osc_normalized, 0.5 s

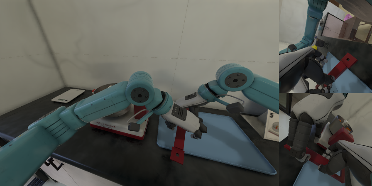R 469 -177 161, -5 -9 -99, 47 88 -10, 26, tips 15 27 124, 22 68 125, 5 68 125. L 408 -147 185, 35 -30 -89, 46 88 -11, 51, tips 15 -14 125, 21 -80 126, 4 -80 125. Base. Head 0 29. Camera 194 0 454, 87 0 -49, 0 -100 0

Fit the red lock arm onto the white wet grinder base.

[0.000, 0.000, 0.000, 0.000, 0.000, 0.000, 0.76, 0.000, 0.000, 0.000, 0.000, 0.000, 0.000, 0.000, 0.000, 0.000, 0.076, -0.060, -0.196, -0.046, -0.060, 0.015, 0.00, 0.000, 0.013, 0.003, 0.000, 0.000, 0.000, 0.000, 0.008, 0.000, 0.000, 0.000, 0.000, 0.000, 0.000]
